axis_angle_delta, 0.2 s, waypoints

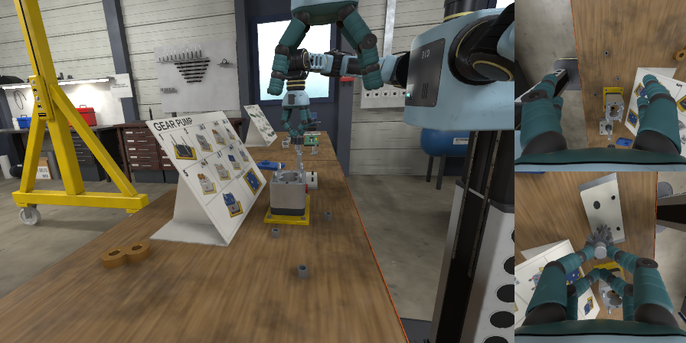R 440 -101 186, 0 0 -100, -96 27 0, 11, tips 19 -13 130, 19 14 131, -19 4 130, -19 -5 130. L 379 366 313, 0 1 -100, 100 -2 0, 112, tips 19 66 131, 19 -66 131, -19 -66 131, -19 66 131. Base. Camera 395 748 294, 20 -94 -27, -98 -20 -5

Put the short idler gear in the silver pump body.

right position: 0.3 6.4 0.8; rotation: -0.01 0.01 1.00 5.0; gripper: 0.0; thumb: 0.0 2.1 -1.1; index: 0.0 -3.4 -2.1; middle: 0.0 -2.9 -2.2; ring: 0.0 2.9 -2.1
left position: 0.0 0.1 0.0; gripper: 11.1; thumb: 0.0 0.0 0.0; index: 0.0 0.0 0.1; middle: 0.0 -0.1 0.0
base: 0.0 0.0 0.0
